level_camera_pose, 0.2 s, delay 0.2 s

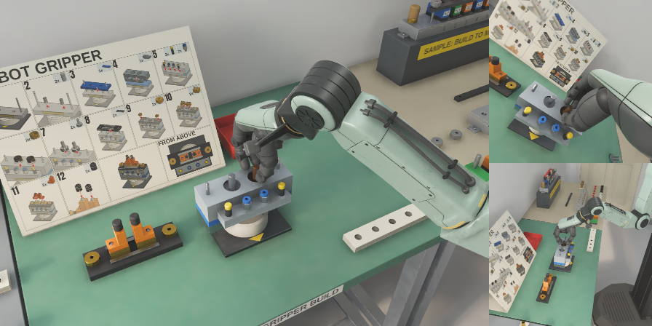R 17 543 611, -3 100 6, -47 -7 88, 20, tips 20 37 148, 30 76 149, 8 77 149, -13 48 79. Camera 1524, 0 66 75, 100 1 0
R504636403497600506453493588020t500500500i500500500m500500500r500500500

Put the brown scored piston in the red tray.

R504636403497600506453493588014t500502501i501493501m500495501r500500502
